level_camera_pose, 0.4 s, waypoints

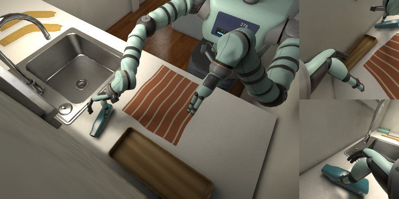R -218 618 287, -19 81 -55, -95 0 32, 55, tips 13 6 105, 18 73 106, 3 74 105. L 165 471 269, 0 100 0, 58 0 81, 81, tips 13 10 103, 18 -89 104, 3 -90 105. Base. Camera 1606, 0 87 50, 100 0 0
R446654322481581445405500532055t500500500i500500500m500500500 L541618317500600500558500581081t500500500i500500500m500500500 B500500500

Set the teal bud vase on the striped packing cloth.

R446667322482581444405500531025t500512500i500491500m500492500 L542618317
